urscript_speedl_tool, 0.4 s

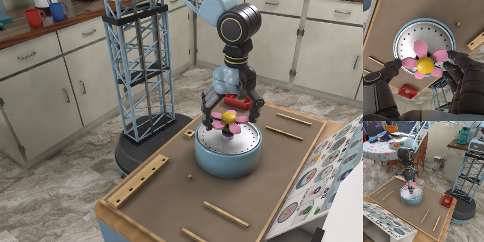R 123 504 725, -2 100 5, -100 -2 -1, 104, tips 0 -66 176, 30 65 178, 0 61 178, -30 64 178. Camera 666, -2 58 82, 100 4 0

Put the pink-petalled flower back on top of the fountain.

speedl(in_tool([0.000, 0.000, 0.004, 0.00, 0.00, 0.00]), a=5)
rq_move(87)
set_thumb([0.000, 0.000, 0.000])
set_index([0.000, 0.000, 0.000])
set_middle([0.000, 0.000, 0.000])
set_ring([0.000, 0.000, 0.000])
